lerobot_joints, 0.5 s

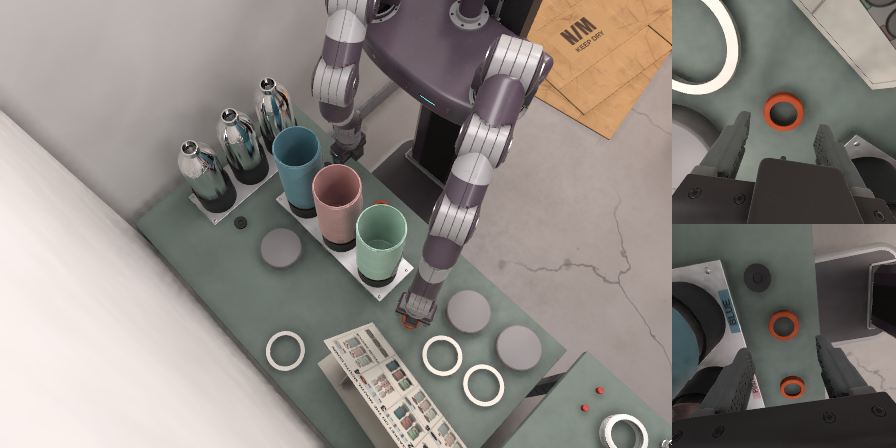R joints -27 69 46 87 0 -21 -62, 249 -90 116, -1 0 -100, -100 0 1, 66. L joints 23 107 -2 57 0 17 0, 440 346 50, 0 0 -100, 38 -93 0, 70. Torso joints 847. Base. Camera 755 446 1574, -22 -27 -94, -71 70 -4
{"right_j1.pos": -27.5, "right_j2.pos": 68.9, "right_j3.pos": 45.7, "right_j4.pos": 86.6, "right_j5.pos": -0.2, "right_j6.pos": -21.0, "right_j7.pos": -62.4, "right_grip.pos": 70, "left_j1.pos": 22.5, "left_j2.pos": 107.2, "left_j3.pos": -1.9, "left_j4.pos": 57.4, "left_j5.pos": 0.1, "left_j6.pos": 16.9, "left_j7.pos": -0.4, "left_grip.pos": 75, "t1.pos": 847.5, "forward.pos": 0.0, "left.pos": 0.0, "turn_left.pos": 0.0}

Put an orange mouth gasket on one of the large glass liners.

{"right_j1.pos": -27.5, "right_j2.pos": 71.6, "right_j3.pos": 45.4, "right_j4.pos": 84.1, "right_j5.pos": -0.1, "right_j6.pos": -21.1, "right_j7.pos": -62.5, "right_grip.pos": 70, "left_j1.pos": 22.5, "left_j2.pos": 108.3, "left_j3.pos": -2.3, "left_j4.pos": 56.1, "left_j5.pos": 0.2, "left_j6.pos": 17.8, "left_j7.pos": -0.5, "left_grip.pos": 75, "t1.pos": 847.5, "forward.pos": 0.0, "left.pos": -0.1, "turn_left.pos": 0.0}
